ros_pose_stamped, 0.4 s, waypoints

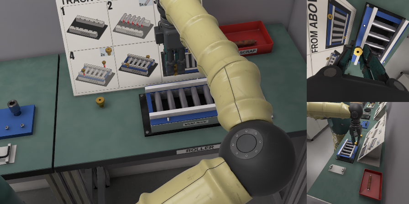R 725 64 971, 0 0 -100, -52 -85 0, 22. Camera 219 -543 1700, 38 55 -74, 77 -63 -7
pose: {position: {x: 0.7248, y: 0.0636, z: 0.9708}, orientation: {x: 0.963, y: -0.271, z: -0.002, w: 0.001}}
gripper: {position: 0.0220}

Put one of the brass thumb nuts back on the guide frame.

pose: {position: {x: 0.7682, y: 0.0389, z: 0.9655}, orientation: {x: 0.963, y: -0.271, z: 0.001, w: 0.001}}
gripper: {position: 0.0129}
